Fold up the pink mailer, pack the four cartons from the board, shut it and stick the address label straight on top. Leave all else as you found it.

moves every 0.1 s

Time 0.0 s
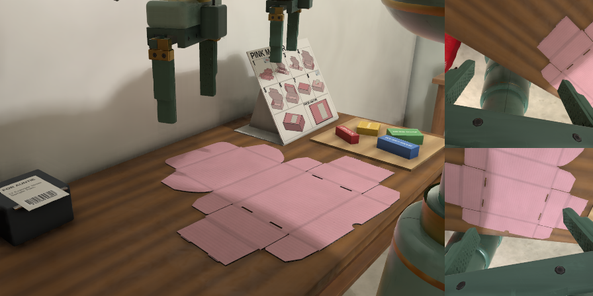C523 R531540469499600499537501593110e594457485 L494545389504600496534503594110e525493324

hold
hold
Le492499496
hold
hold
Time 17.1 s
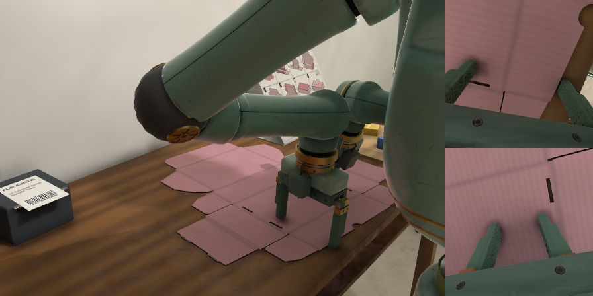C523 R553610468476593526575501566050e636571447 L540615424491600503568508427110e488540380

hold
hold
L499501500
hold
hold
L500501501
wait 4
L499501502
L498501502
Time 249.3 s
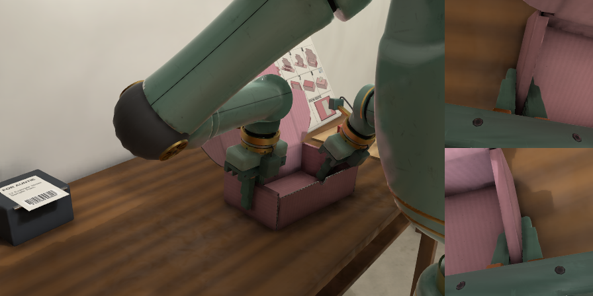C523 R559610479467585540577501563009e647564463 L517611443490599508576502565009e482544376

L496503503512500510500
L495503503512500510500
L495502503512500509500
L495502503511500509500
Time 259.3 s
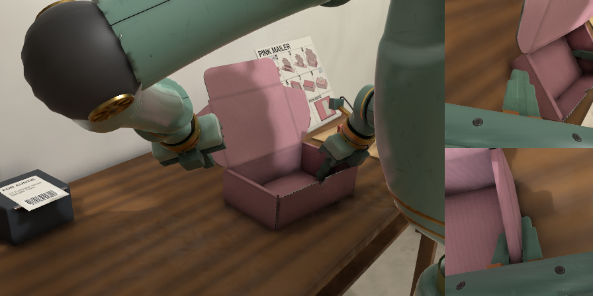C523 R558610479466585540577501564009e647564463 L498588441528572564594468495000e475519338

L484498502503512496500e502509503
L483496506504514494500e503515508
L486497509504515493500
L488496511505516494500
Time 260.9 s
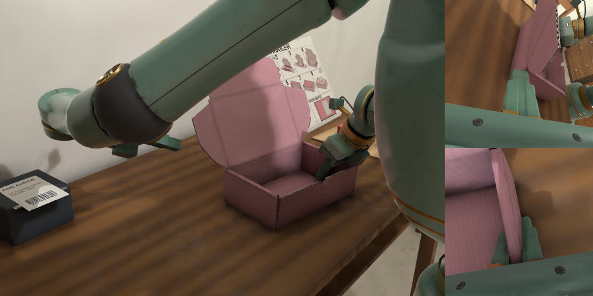C523 R558610479466585540577501564009e647564463 L483584452577548541562454437000e477538374

R500506501
L501499501
L505498505501503499500
L510497509501504498500
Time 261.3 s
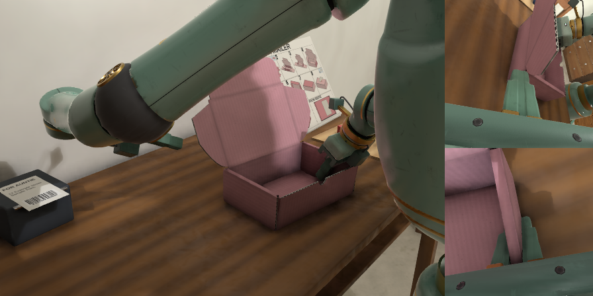C523 R558610479466585540577501564009e647563463 L485584453579547540560454435000e478539375

L516498511501503498500
L518500509500502499500
L513501505500501500500
hold
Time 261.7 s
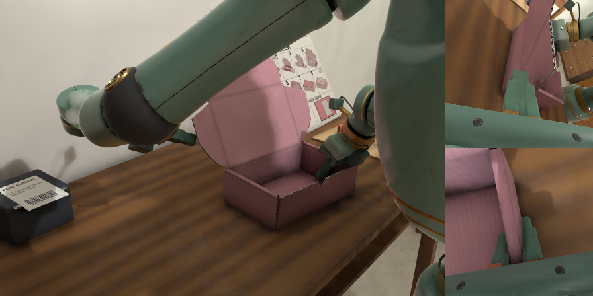C523 R558610479466585540577501564009e647564463 L490583456580546538558453433000e479540377

hold
hold
L500500500500500500514
L502499499500500500508
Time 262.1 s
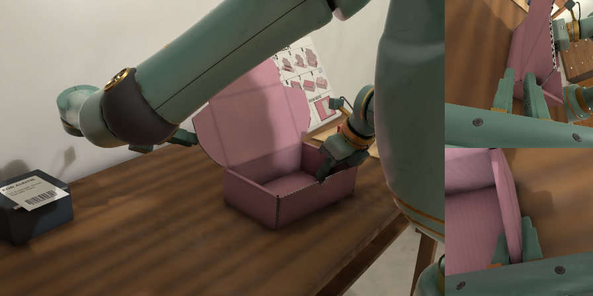C523 R558610479466585540577501564009e647564463 L490583456580546538558453433014e479540377

L504498498
L504497498
L504497498
L504497497
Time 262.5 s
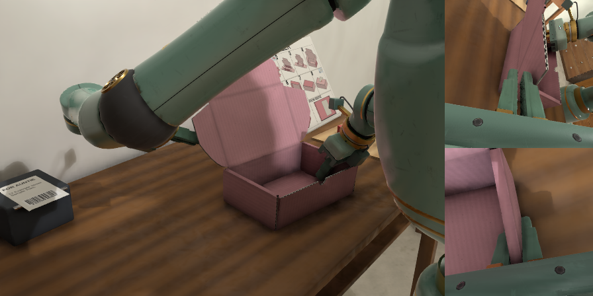C523 R558610479466585540577501564009e647564463 L492582455580546538558454433006e479540375

L504497497500500500510
L505497499
L506498500500500500513
L506499500
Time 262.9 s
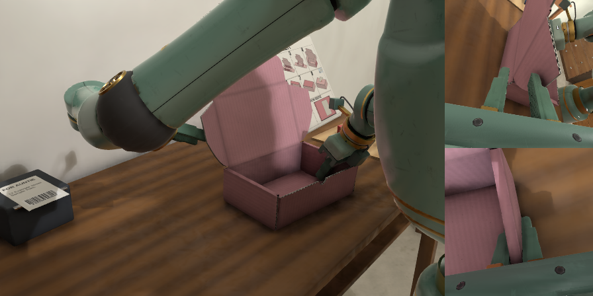C523 R558610478466585540577501564009e647563463 L494581454580546538558454433027e479540372

L505499501
L505499502500500500512
L506499503
L506499504
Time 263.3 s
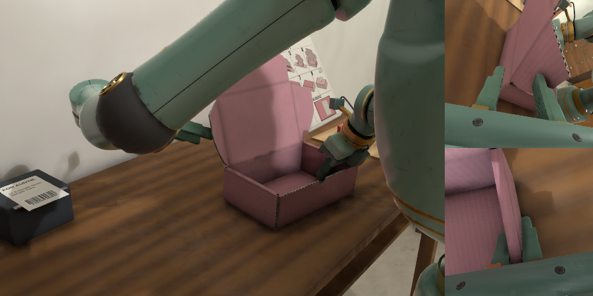C523 R559610479466585540577502563009e647563463 L496581455580547538558454433039e479540371

L506500504
L506500504500500499509
L506500505
L505500505500500500500
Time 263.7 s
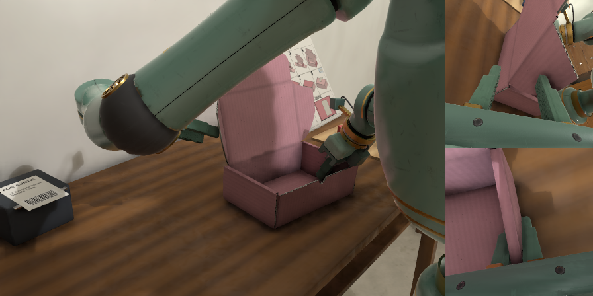C523 R559610479466585540578502563009e647563463 L498581456581546538558453433048e479541372

L505500505
R499506501 L506500505500500500505
L506500505
L505500506
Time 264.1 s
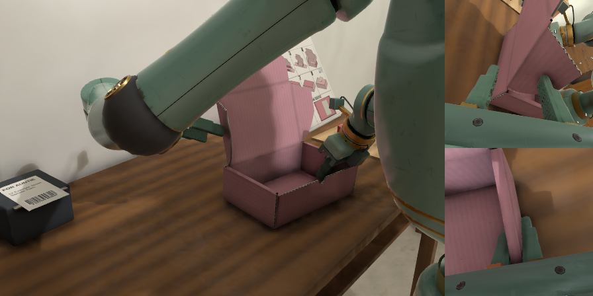C523 R559610479466585540578502563009e647564463 L500581458581546537558453433053e480542373

L505500506
L505500505
L505501505
L505501505
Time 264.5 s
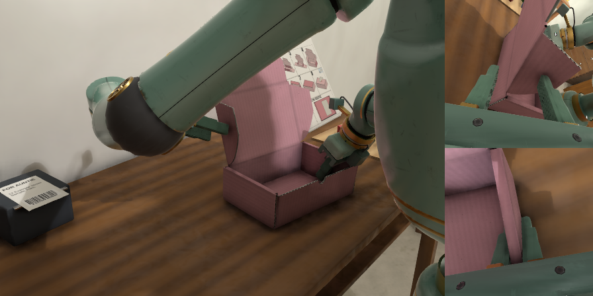C523 R559610479466585540578501563009e647564463 L502581460581546537558453433053e480542374

L505501506500499500496
L505500505
L505501505
L506501504500500501493
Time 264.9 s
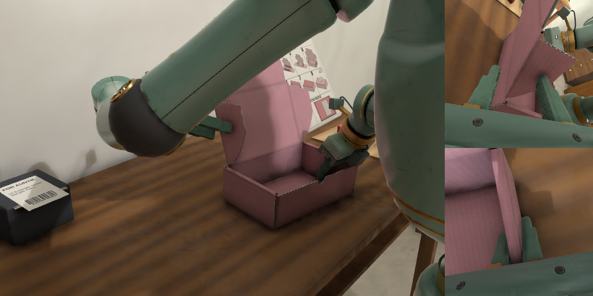C523 R559610479467585540578501563009e647564463 L504581461580546538558453433041e481543375

L506501504
L506501504
L506501505500500500493
L506501505
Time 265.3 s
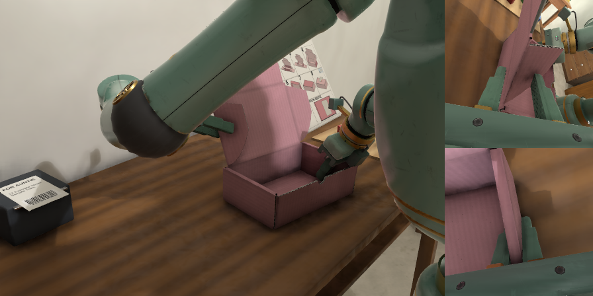C523 R559610479467585540578501563009e647564463 L506581463580546538558454433035e482543376

L505501505
L504501505499500500494
L504501505
L504501504500500500497
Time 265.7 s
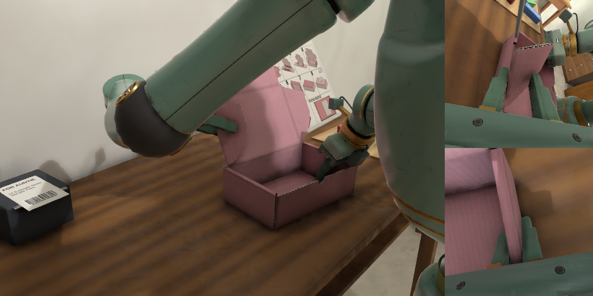C523 R559610479467585540578501563009e647564463 L508581465580546537558453433026e482544377

L502500503
hold
hold
L490494495500499500513
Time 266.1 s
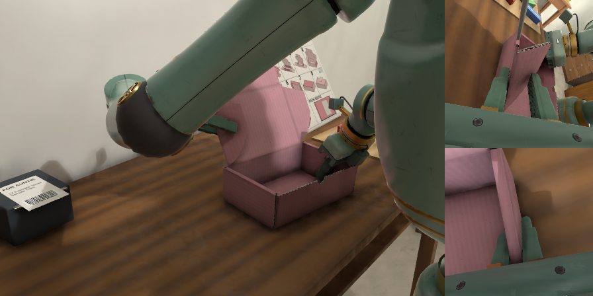C523 R559610479466585540578501563009e647564463 L508581465581546537558453433029e482544378

L481488489500499500518
L475485486
L476487487499500500500
L478489488498498501500
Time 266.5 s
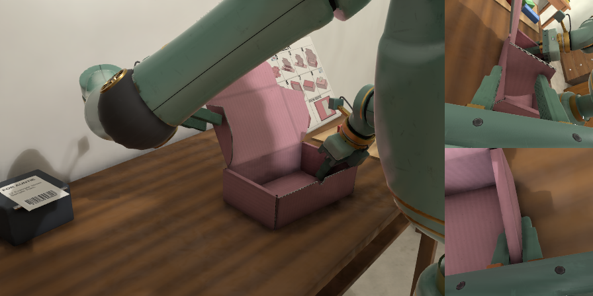C523 R558610479466585540577501563009e647564463 L498575459580547538559453434044e479540374

L482492487496496502500
L487496487494494503500
L490500489493493504503
L495501493495495503500
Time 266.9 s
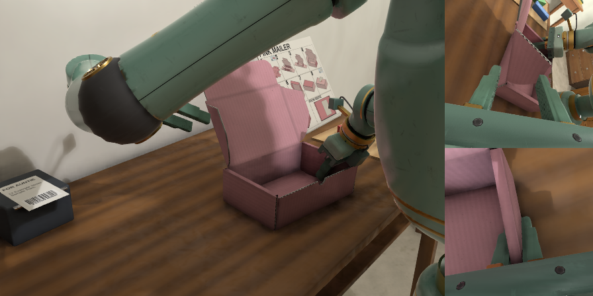C523 R558610479466585540577501563009e647564463 L493574454574554541567451443047e476535367

L498500498498498501496
hold
hold
hold
hold
